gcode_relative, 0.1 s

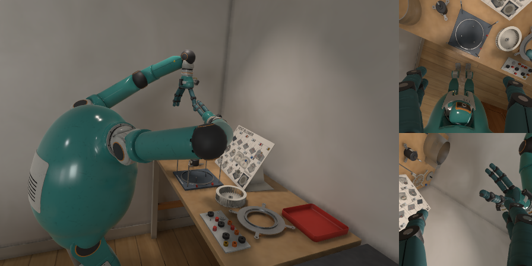R 440 -172 398, 53 84 -3, -51 35 79, 126, tips 0 -75 146, 12 74 147, -12 74 147. L 439 -23 426, 0 0 -100, 0 -100 0, 126, tips 0 75 145, 12 -74 147, -12 -74 147. Base. Camera -363 -961 615, 68 69 -25, 73 -68 8

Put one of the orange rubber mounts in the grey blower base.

T1 G91 G1 X14.1 Y-10.3 Z-8.7 A-1.2 B2.0 C-4.7 S126.1
